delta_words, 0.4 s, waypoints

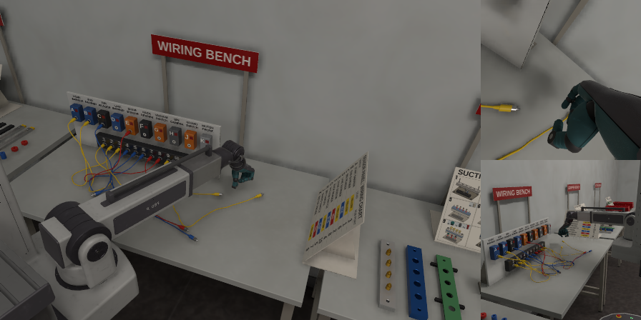R 53 972 1171, -2 98 -18, 47 17 87, 10, tips 17 28 104, 18 68 106, 6 36 87, -9 31 78, -19 32 70. Base. Camera 1047, 4 58 81, 100 -6 0

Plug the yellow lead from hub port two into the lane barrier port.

R left 38 down 1 near 1 tipaway 3 cw 37 tipleft 6 open 1t500499500i500500500m500501500r500500500l500500500 B500500500
